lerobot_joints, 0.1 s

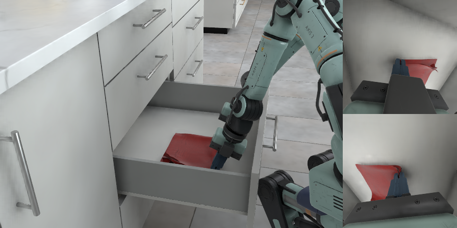R joints -19 63 4 83 -50 16 -76, 422 108 388, 20 31 -93, -66 -66 -36, 3. L joints -41 60 -51 124 4 -10 146, 306 223 388, 21 31 -93, 66 66 37, 3. Torso joints 32. Camera -431 761 1075, 77 -41 -48, -49 -87 -3
{"right_j1.pos": -19.2, "right_j2.pos": 62.7, "right_j3.pos": 4.2, "right_j4.pos": 83.0, "right_j5.pos": -49.8, "right_j6.pos": 16.4, "right_j7.pos": -76.5, "right_grip.pos": 3, "left_j1.pos": -41.4, "left_j2.pos": 59.7, "left_j3.pos": -51.0, "left_j4.pos": 123.6, "left_j5.pos": 3.9, "left_j6.pos": -9.9, "left_j7.pos": 146.2, "left_grip.pos": 3, "t1.pos": 31.9}

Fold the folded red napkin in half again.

{"right_j1.pos": -18.8, "right_j2.pos": 63.4, "right_j3.pos": 4.8, "right_j4.pos": 82.2, "right_j5.pos": -49.4, "right_j6.pos": 18.0, "right_j7.pos": -77.1, "right_grip.pos": 1, "left_j1.pos": -40.6, "left_j2.pos": 59.7, "left_j3.pos": -50.0, "left_j4.pos": 123.1, "left_j5.pos": 2.6, "left_j6.pos": -9.4, "left_j7.pos": 147.1, "left_grip.pos": 1, "t1.pos": 32.5}
